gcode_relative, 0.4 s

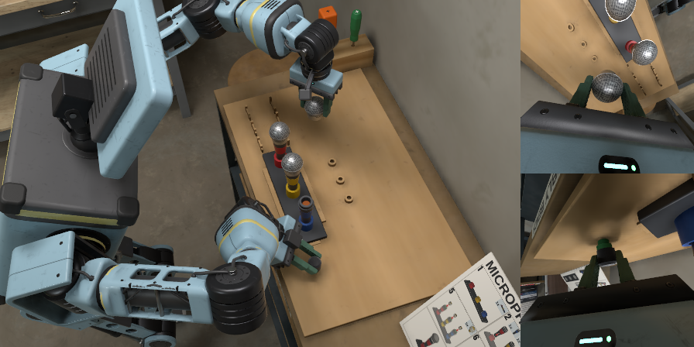R 539 -166 50, 68 -31 -66, 40 92 -2, 30. L 593 146 236, 0 0 -100, -78 62 0, 50. Base. Camera 430 -739 1291, 1 56 -83, 99 -11 -6

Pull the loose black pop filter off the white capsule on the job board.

T1 G91 G1 X0.1 Y-1.1 Z2.5 A0.0 B0.0 C0.0 S25.2
T2 G91 G1 X0.0 Y0.0 Z0.0 A0.0 B0.0 C0.0 S40.0
